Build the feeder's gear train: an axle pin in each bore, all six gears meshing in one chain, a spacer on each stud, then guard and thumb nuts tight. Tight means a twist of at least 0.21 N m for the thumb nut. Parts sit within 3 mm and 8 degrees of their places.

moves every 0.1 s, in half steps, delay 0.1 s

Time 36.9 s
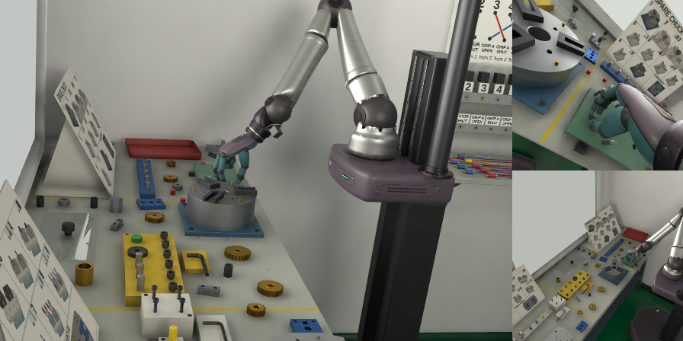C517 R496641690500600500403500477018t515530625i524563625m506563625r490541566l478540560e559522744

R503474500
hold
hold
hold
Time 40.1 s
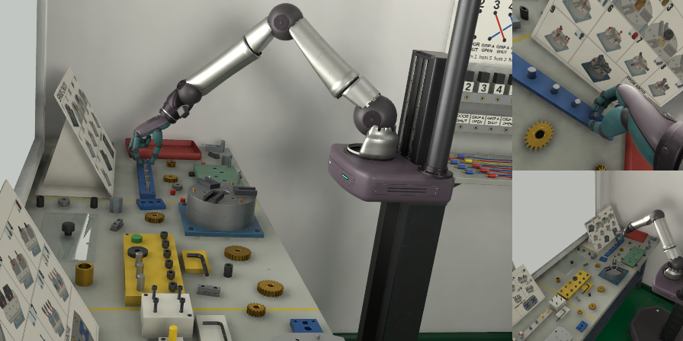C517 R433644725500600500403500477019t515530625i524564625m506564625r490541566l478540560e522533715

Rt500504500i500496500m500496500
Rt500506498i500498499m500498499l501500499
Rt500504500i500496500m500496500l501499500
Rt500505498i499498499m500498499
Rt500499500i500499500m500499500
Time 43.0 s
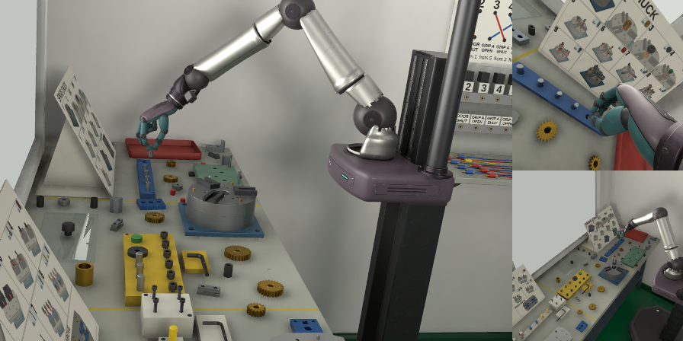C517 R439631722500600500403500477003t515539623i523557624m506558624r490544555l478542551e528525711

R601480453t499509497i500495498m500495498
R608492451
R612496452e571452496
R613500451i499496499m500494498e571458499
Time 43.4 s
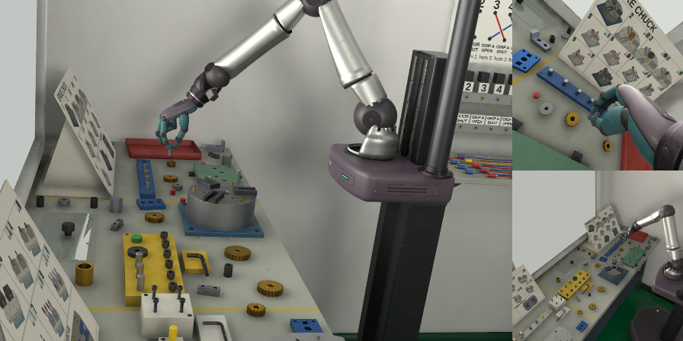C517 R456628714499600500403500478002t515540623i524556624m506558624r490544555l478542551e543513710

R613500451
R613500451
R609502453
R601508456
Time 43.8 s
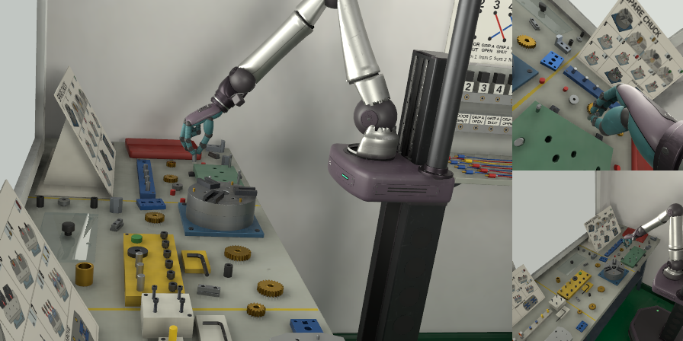C517 R474628706499600500403499478002t515539623i524556624m506558625r490544555l478542551e555507711

R589516462e545488521
R568524471e518492491
R552530478
R533534486
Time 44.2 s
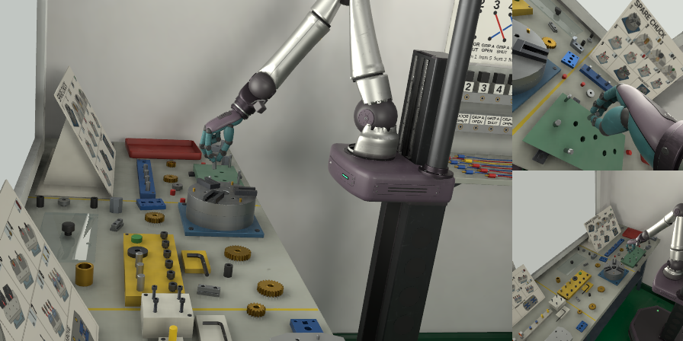C517 R486631700500600500403500477002t515539623i524556624m506558625r490544555l478542551e560506712

R519534492
R511528499
hold
hold
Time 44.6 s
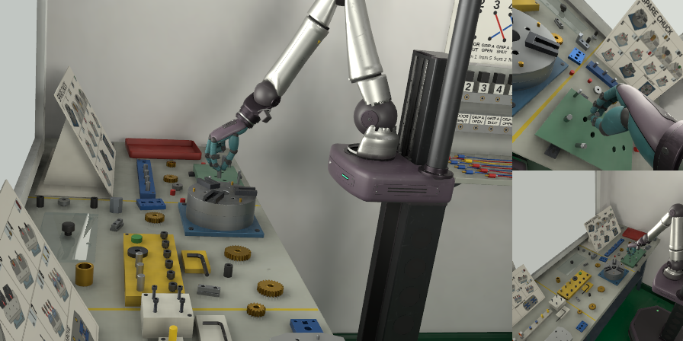C517 R488636699500600500403500477002t515539623i524556624m506558625r490544555l478542551e557506708

hold
hold
R501500498
R501504498499500502500
R503508500499500504500t500509497i499496499m500493497
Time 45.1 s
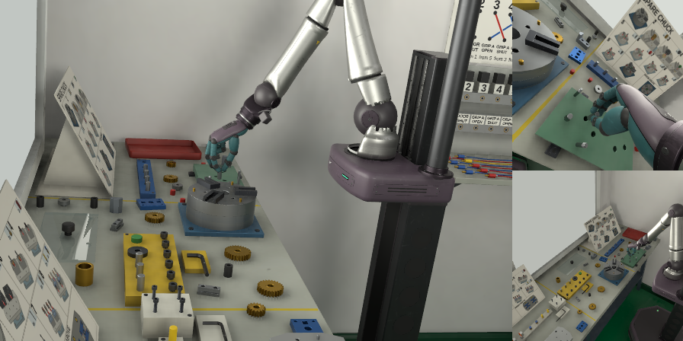C517 R489636699500600500403500477002t515539623i524556624m506558625r490544555l478542551e555507707

R506514499499500507500
R506516499499500507500
R503518500501500506500
R502518501
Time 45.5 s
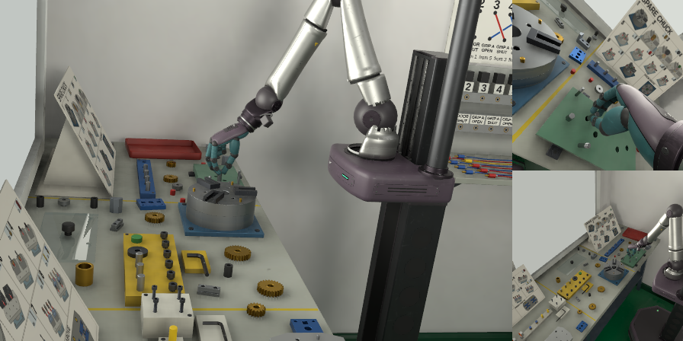C517 R489638699497600499403497477002t515539623i523556624m506557625r490544555l478542551e553507705

R502516501
R503514503e479508485
hold
R503504500
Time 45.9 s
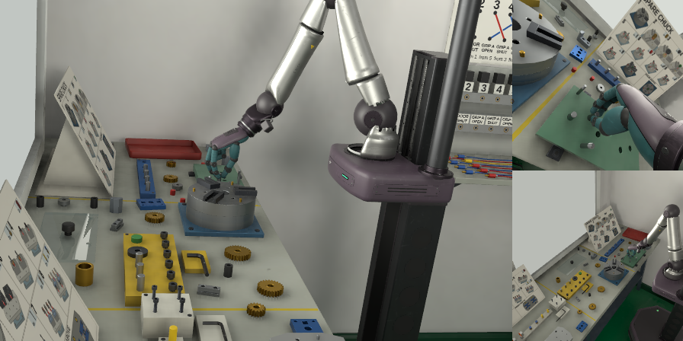C517 R489641699496600500403496477002t515539623i523556624m506557625r490544555l478542551e549509704

hold
hold
R502500501
hold
R502502501
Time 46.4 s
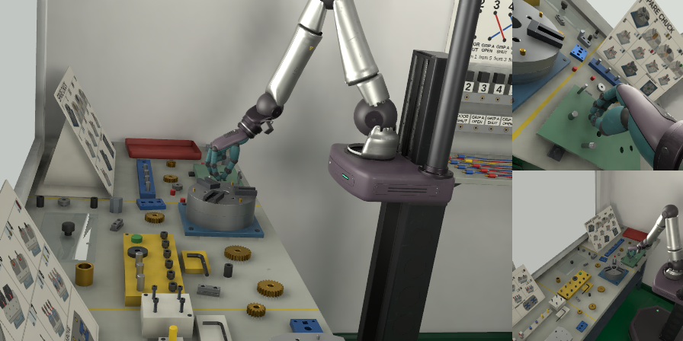C517 R489642699496600500403496477002t515539623i523556624m506557625r490544555l478542551e548509703

R502504501
R502506501e487506487
R502508501e486506483
R500510500e484508479
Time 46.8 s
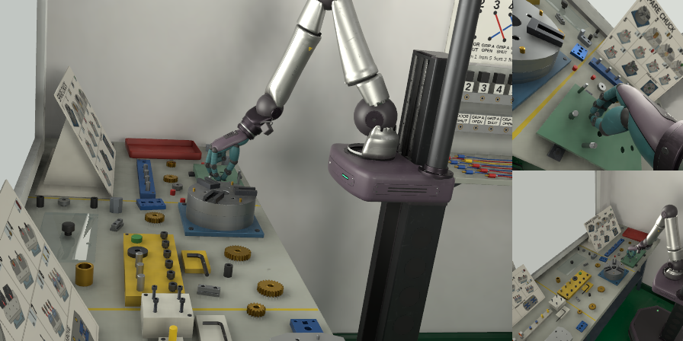C517 R489643699496600500403496477002t515539623i523556624m506557625r490544555l478542551e547509702

R502510501e484508482
R502508501
hold
hold
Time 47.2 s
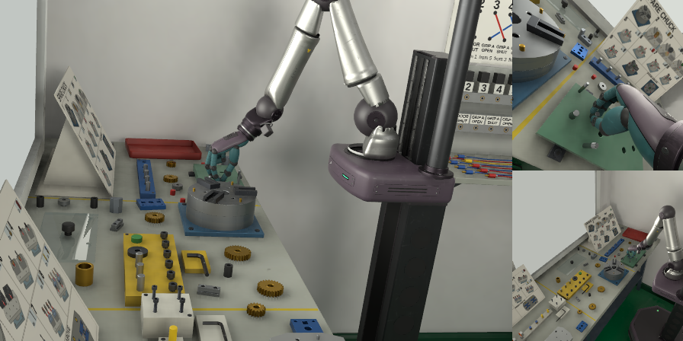C517 R489644699496600500403496477002t515539623i523555624m505557624r490544555l478542551e545510699

hold
R502504501500500500500
R502500501
R503498500i499496498
R502496501
R502494501
R502492501
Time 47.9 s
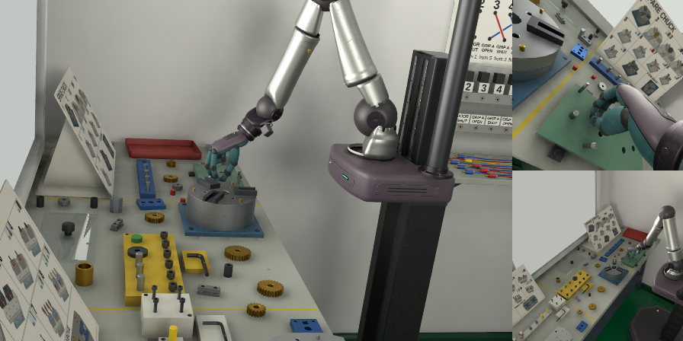C517 R489643699496600500403496477002t515539623i523555624m506557625r490544555l478542551e545510699

hold
hold
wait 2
R503502500
R503504500
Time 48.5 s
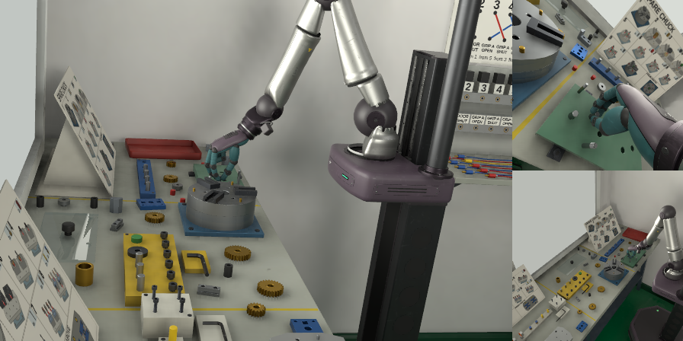C517 R489643699496600500403496477002t515539623i523555624m506557625r490544555l478542551e546510699

R503506500
R502506501t500507498i499497499m500495498
R502506501t500502499i500499499m500498499
Rt500499500i500501500m500501500
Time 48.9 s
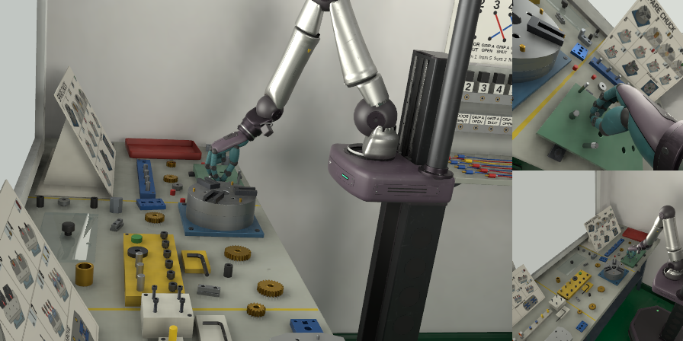C517 R489643699496600500403496477002t515539623i523555624m505557624r490544555l478542551e545510699

Rt500497500i500503500m500503500
Rt500497500i500504500m500504500
Ri500503500
hold
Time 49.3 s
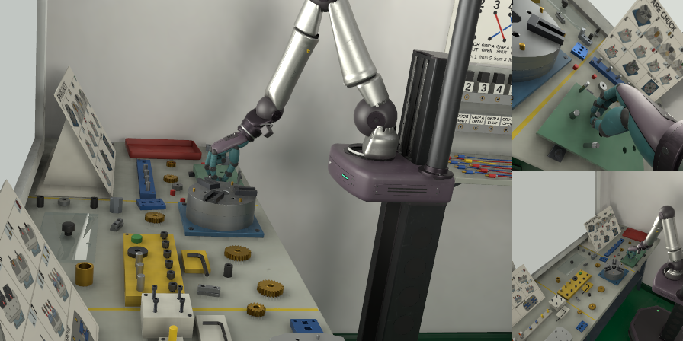C517 R489644699496600500403496477008t515536623i523558624m505560624r490544555l478542551e544511699

Rt500497501i500502501m500501501r500498504l501498503
Rt500496501i500503501m501502501l500499503
R503498500i500503501r500498507l501498506
R503496500r500499503l500499503
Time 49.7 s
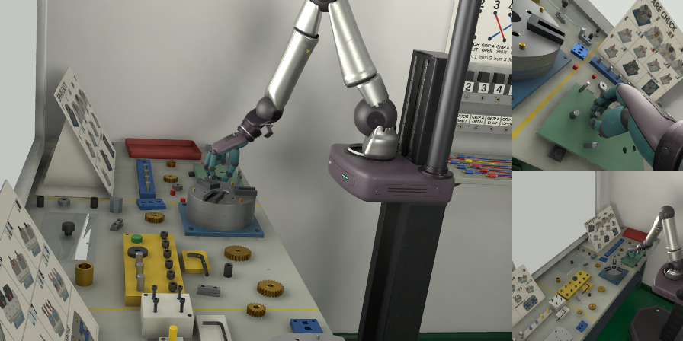C517 R489644699496600500403496477014t514532624i524561625m506562625r490542559l478541553e544511699

R503490500
R500482500500500497500r500500502l500500502
R500474500499500494500
R499468502499500494500r500500502
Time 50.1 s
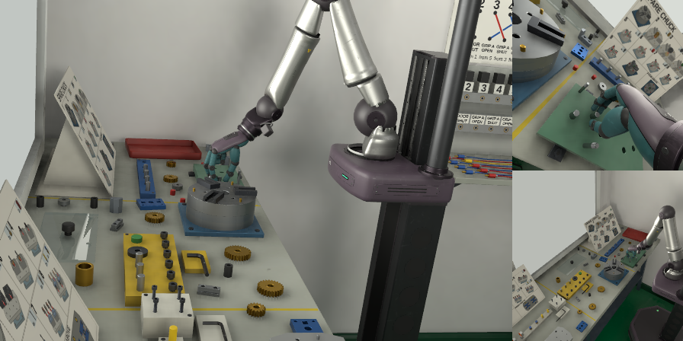C517 R489643699496600500403496477016t514531624i524562625m506563625r490541562l478540556e546510699

R494470501501500496500r500500502l501500502
R487476500501500496500
R478486498r500500502
R474494497r500499501
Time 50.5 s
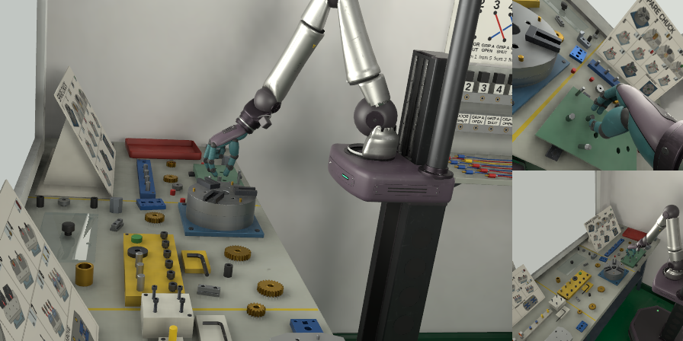C517 R488638699499600500403499477016t514531624i524562625m506563625r490541565l479540559e551507701

R478504498
R488512498
R497516500
R500514500
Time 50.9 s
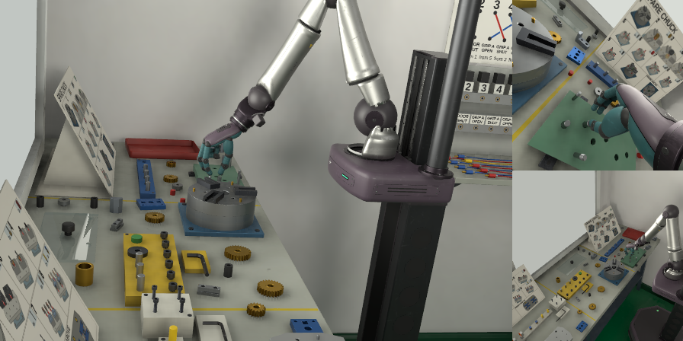C517 R484639699500600500403500477016t514531624i524562625m506563625r490540566l479540559e548509701

R502512501t501499500
R502516501
R502520501
R503522503
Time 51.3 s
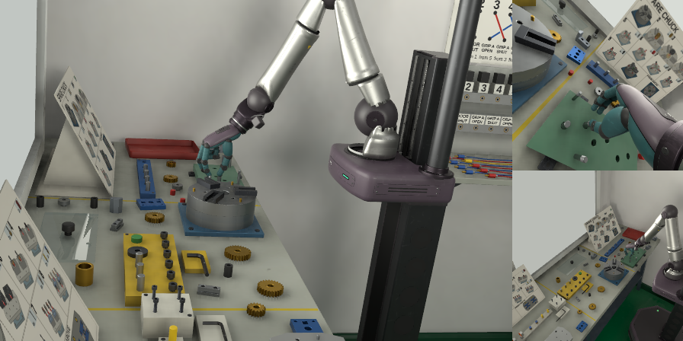C517 R484639699500600500403500477016t514531624i524562625m506563625r490540566l479540559e548509701

R504524501t501499501
R503526503
Rt501498502
R502526501
